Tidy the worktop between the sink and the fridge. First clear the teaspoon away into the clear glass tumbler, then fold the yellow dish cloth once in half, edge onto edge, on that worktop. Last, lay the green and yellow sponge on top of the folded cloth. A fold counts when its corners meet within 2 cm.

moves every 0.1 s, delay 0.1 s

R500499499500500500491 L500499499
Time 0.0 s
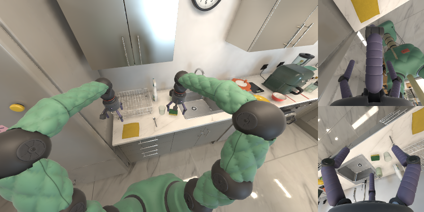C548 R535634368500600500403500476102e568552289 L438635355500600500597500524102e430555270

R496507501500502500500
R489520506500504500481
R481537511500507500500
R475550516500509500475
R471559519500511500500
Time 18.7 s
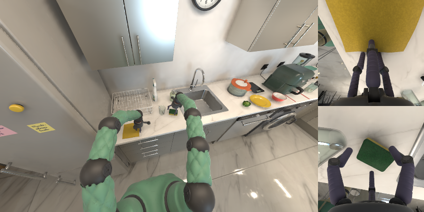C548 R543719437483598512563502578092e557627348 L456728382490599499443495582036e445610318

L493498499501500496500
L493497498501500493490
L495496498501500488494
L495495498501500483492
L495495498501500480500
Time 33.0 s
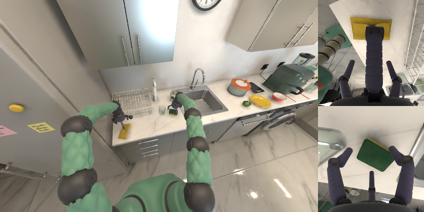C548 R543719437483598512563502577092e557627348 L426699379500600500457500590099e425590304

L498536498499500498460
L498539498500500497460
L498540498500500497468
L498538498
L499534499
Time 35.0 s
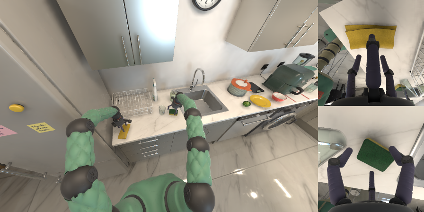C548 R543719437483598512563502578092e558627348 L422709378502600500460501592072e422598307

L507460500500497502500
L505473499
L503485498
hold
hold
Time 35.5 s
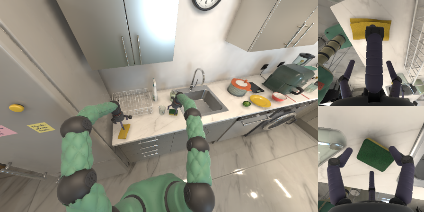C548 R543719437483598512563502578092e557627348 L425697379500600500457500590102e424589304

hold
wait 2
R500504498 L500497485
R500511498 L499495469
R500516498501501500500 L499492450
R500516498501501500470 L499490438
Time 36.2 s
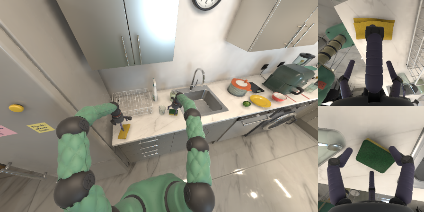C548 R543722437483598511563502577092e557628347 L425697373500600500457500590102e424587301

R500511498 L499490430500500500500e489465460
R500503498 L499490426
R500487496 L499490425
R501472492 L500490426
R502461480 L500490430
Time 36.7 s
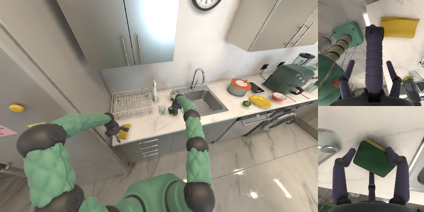C548 R543724437483598512564501577071e557631348 L425693345500600501457499590102e420572283

R504459467500499500500 L500491435
R504466451500497500500 L500492442
R502478436500495500500 L499493447
R489488429500491500500 L500494459
R469494432499484500500 L500496475
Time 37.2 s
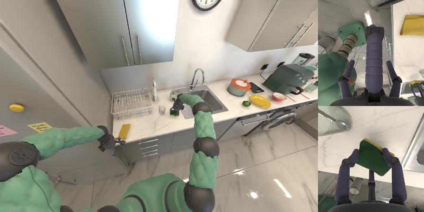C548 R544711421483598513561500579062e564606341 L425690321500600501457499590102e419563265

R448496444499478500500 L500498488
R432497458499474499500 L499499497
R423498469499472500500
R419497475499471500500
R419497478499470500500
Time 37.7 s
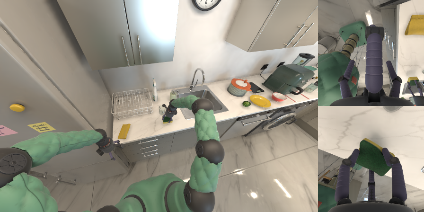C548 R522710401481598506533500594062e559593335 L425690317500600500457500590102e419561261

R419497479500470500500
R419496480500471500500
R419496480500471501500
R419496480500471501500
R420497480500471501500
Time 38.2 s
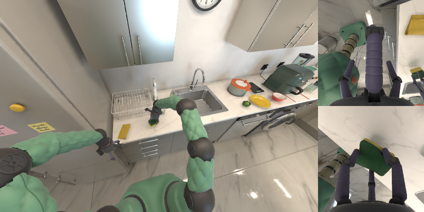C548 R488709393480598497492501600062e540595336 L425690317500600500457500590102e420561261

R420497481500471501500
R420497480500471500500
R420497480500471500500
R420496480500471501500
R420497480500471501500
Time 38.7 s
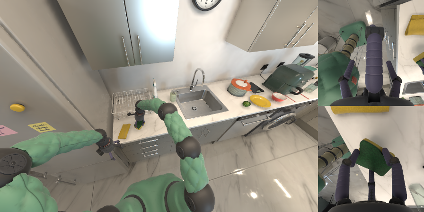C548 R456709386484598489452502588062e518602336 L425690317500600500457500590102e420561261

R421498480500471501500
R428503482500474501500
R440511484500478501500
R455519488500483501500
R473526492500489501500
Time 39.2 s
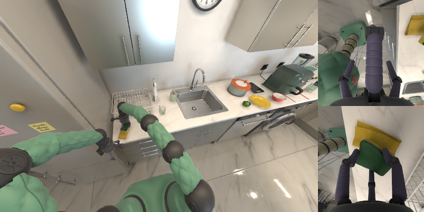C548 R426711379488598483424502564062e494620331 L425690317500600501457500590102e420561261

R488529495
R498528498
R501523499
R502515499
hold
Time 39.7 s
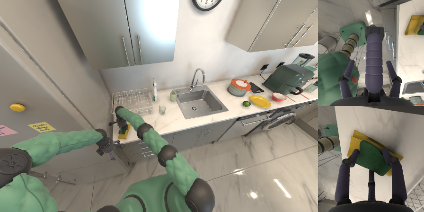C548 R420722378489598482419502559062e487638328 L425690317500600500457500590102e420561261

hold
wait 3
L502498500
L503498500
hold
hold
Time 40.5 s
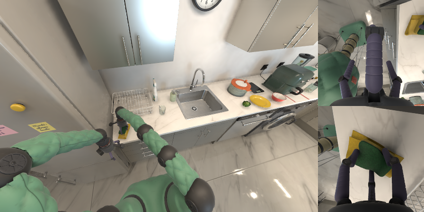C548 R420723378489598483419501559062e487640328 L425690318500600500457500590102e420561261

hold
R502500497500500500536
hold
hold
hold
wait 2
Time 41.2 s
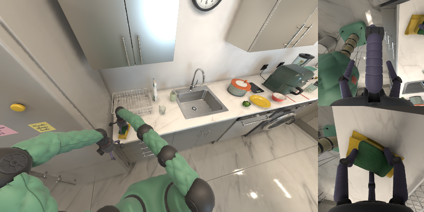C548 R420723378489598483419501559075e486640327 L425690318500600500457500590102e420561261

hold
hold
hold
R503492498
R503482498
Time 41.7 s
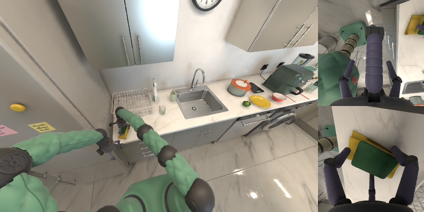C548 R420723378489598483419501559099e487640327 L425690317500600500457500590102e420561261

R504466497
R506452494
R512444488
R518443482
R524445476
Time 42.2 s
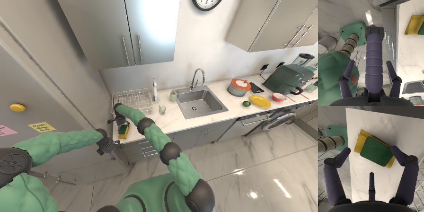C548 R423706375489598483419501559099e491619328 L426690317500600500457500590102e420561261

R529448472
R530451471e529435490
R527457473e525446490
R521467479
R513480487
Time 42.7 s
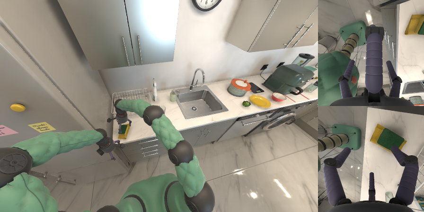C548 R432689366488598483419500559099e501596325 L425690318500600500457500590102e420561261

R507490493
hold
hold
hold
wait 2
R502498500
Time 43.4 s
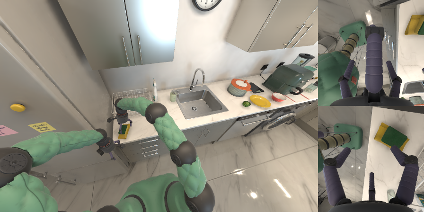C548 R435686363489598483419501559099e504590323 L425690318500600500457500590102e420561261

R503498501
hold
hold
hold
hold
hold
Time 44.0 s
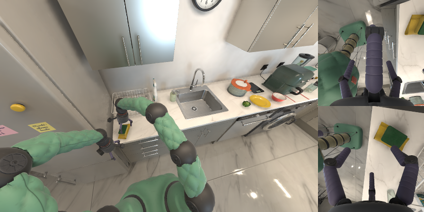C548 R435686364489598483419501559099e504590324 L425690318500600500457500590102e420561261

hold
hold
hold
hold
hold
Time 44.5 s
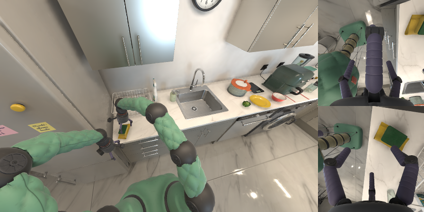C548 R435686364489598483419501559099e504590324 L425690318500600500457500590102e420561261

done
